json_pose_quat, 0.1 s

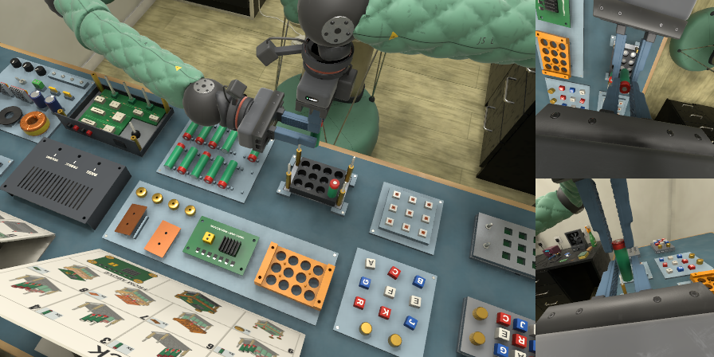R 722 131 157, -1 100 0, 100 1 1, 23. L 721 136 198, 0 0 -100, -100 0 0, 17. Base. Camera 1134 222 698, -47 -21 -86, -38 93 -1
{"right": {"position": [0.722, 0.131, 0.157], "rotation": [0.500, -0.496, -0.505, -0.499], "gripper": 0.023}, "left": {"position": [0.721, 0.136, 0.198], "rotation": [0.001, -0.709, 0.706, -0.001], "gripper": 0.017}, "base": [0.000, 0.000, 0.000]}

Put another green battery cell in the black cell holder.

{"right": {"position": [0.721, 0.124, 0.157], "rotation": [0.500, -0.495, -0.506, -0.500]}, "left": {"position": [0.722, 0.136, 0.198], "gripper": 0.000}}
